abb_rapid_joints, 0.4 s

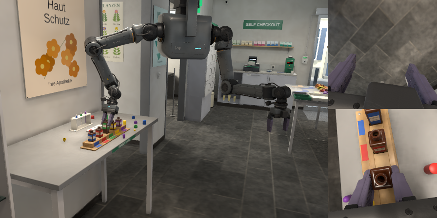R joints -5 78 -109 107 64 -36 -85, 51 -508 974, 45 -30 -84, -56 -83 0, 34. L joints 11 4 22 87 -1 -98 -22, 464 419 1026, 0 0 -100, 0 -100 0, 94. Torso joints 696. Base. Camera 1679 -571 1473, -94 25 -24, 25 97 3
T_ROB_R: MoveAbsJ [-4.8,78.4,-109.5,107.4,64.3,-36.2,-84.7], vmax, fine, tool0;
T_ROB_R: g_MoveTo 33.7;
T_ROB_L: MoveAbsJ [10.5,4.2,22.1,87.2,-1.0,-98.5,-21.5], vmax, fine, tool0;
T_ROB_L: g_MoveTo 94.0;
Set_torso [696.4];
Set_base [0.0,0.0,0.0];

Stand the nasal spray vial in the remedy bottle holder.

T_ROB_R: MoveAbsJ [-4.4,75.5,-108.6,103.4,61.4,-37.0,-82.2], vmax, fine, tool0;
T_ROB_R: g_MoveTo 23.7;
T_ROB_L: MoveAbsJ [10.7,4.3,22.1,87.3,-1.0,-98.7,-21.6], vmax, fine, tool0;
Set_torso [694.6];
Set_base [0.0,0.1,0.0];
